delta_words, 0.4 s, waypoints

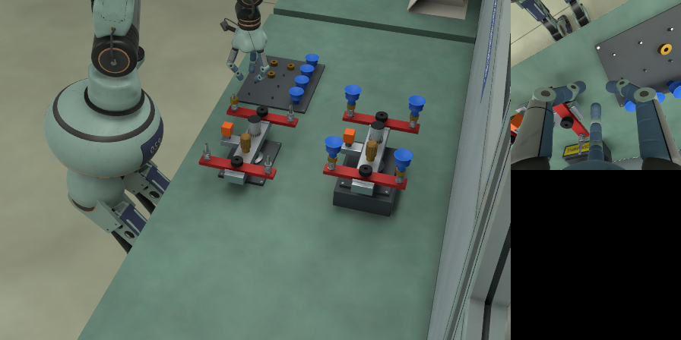R -24 1110 1644, 0 100 -1, 95 1 31, 36, tips 0 -26 147, 23 13 146, -23 13 146. Base. Camera 1230, -1 66 75, 100 1 0

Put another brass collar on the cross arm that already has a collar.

R right 57 down 50 away 137 tipaway 1 open 1t500500500i500501500m500500500
